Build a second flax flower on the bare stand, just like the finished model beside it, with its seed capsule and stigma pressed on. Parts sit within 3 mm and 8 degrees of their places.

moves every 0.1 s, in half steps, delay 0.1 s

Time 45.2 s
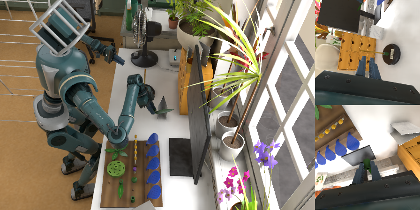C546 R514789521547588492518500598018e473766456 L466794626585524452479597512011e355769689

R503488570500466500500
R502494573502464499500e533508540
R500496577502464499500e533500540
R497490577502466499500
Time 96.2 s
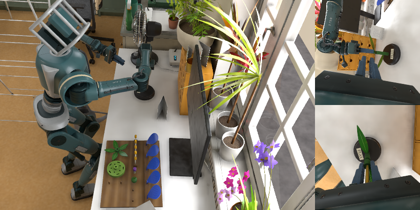C546 R499811613500600498600500493019e494757540 L466794626585524452479597512011e355770689

hold
hold
R500502500
R500504500
R500506500
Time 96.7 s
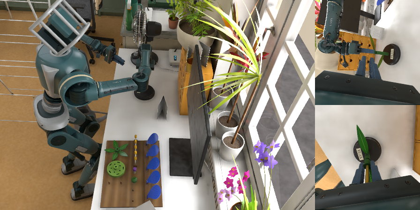C546 R499812613500600498600500493019e494757540 L466794626585524452479597512011e355770689

R500506500
R500504500
R500504500
R500504500
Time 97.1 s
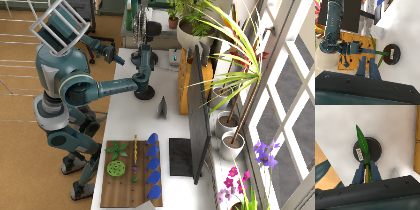C546 R499813613500600498600500493019e494758540 L466794626585524452479597512011e355770689

R500506500
hold
R500500500
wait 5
R500500500500500500515
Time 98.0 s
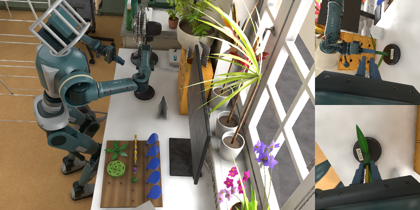C546 R499813613500600498600500493019e494758540 L466794626585524452479597512011e355770689

hold
hold
hold
hold
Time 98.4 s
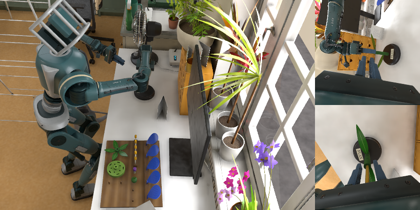C546 R499813613500600498600500493034e494758540 L466794626585524452479597512011e355770689

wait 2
R498494501e500492500 L500502500e499498498
R498484501e500484500 Le500494497
R500476500e500476500 Le500492497
R500472500e500472500 Le499490496
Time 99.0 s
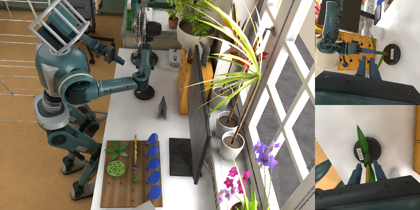C546 R499811613500600498600500493034e494756540 L466794626585524452479597512011e355769689

R500466500e500466500 Le500486493
R500464500e500462500 Le500486493
R500464500e500464500 Le500486493
R500464500e500464500 Le500486493
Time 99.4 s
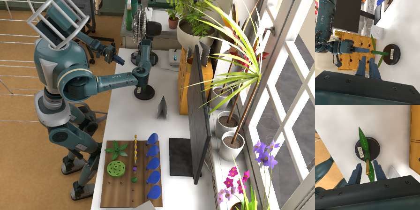C546 R499803613500600498600500493034e494748540 L466794626585524452479597512011e355766688

R500468500e500468500 Le500486493
R500474500e500474500 L500500500e500488493
R500482500 L500498500
R500490500
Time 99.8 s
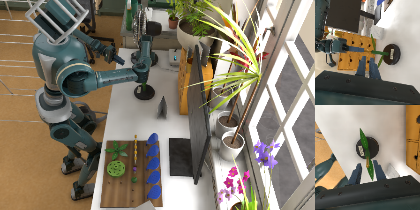C546 R499797613500600498600500493034e494742540 L466794626585524452479597512011e355763686

hold
hold
hold
L500500500
hold
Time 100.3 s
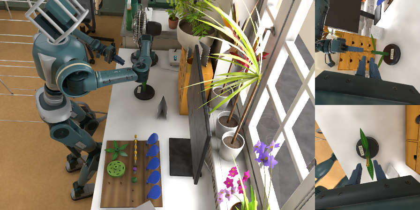C546 R499796613500600498600500493034e494741540 L466794626585524452479597512011e355763686

R500496500
R500492500
R500482500
R500470500
R500460493
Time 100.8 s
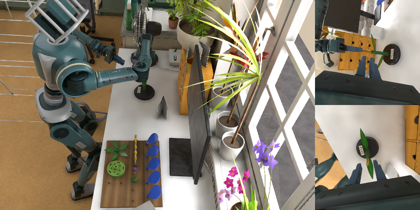C546 R499794613500600498600500493034e494740540 L466794626585524452479597512011e355763686

R497456480
R494464459
R493484438
R493500420500500500500
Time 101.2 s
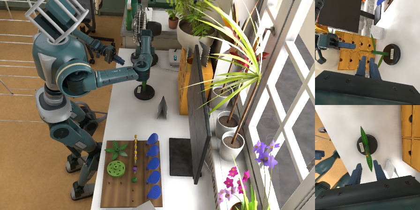C546 R498785609500600498600500493034e496736536 L466794626585524452479597512011e355763686

R490510410
R488510407500500500500
R487506402501500502500
R488506404501498502500
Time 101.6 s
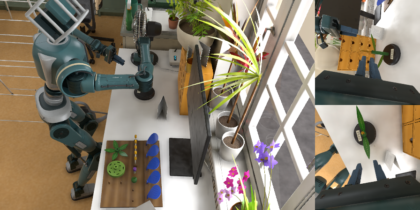C546 R496786590501600499600499493034e499737516 L466794626584524452479597512011e355763686

R487510402e491500402
R487514405
R484516405500500500500
R479518406
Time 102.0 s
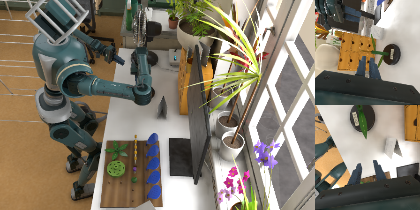C546 R493788569500600500600500494034e497738495 L466794626584524452479597512011e355763686

R479522408
R480526413
R476528408e447500410
R473528408
